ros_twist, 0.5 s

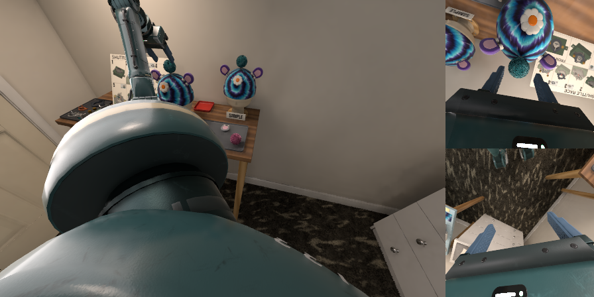R 417 0 1269, 0 0 -100, 0 100 0, 110. L 193 794 1173, 39 44 -81, -75 66 0, 62. Base. Head 61 44. Camera 69 71 1336, 35 62 -70, 87 -49 0

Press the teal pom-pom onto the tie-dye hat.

right_twist: {linear: {x: 0.000, y: 0.000, z: 0.000}, angular: {x: 0.00, y: 0.00, z: 0.00}}
right_gripper: {position: 0.110}
left_twist: {linear: {x: -0.050, y: -0.053, z: 0.043}, angular: {x: 0.00, y: 0.00, z: 0.00}}
left_gripper: {position: 0.062}
cmd_vel: {linear: {x: 0.000, y: 0.000}, angular: {z: 0.000}}
head: {pan: 0.00, tilt: 0.00}
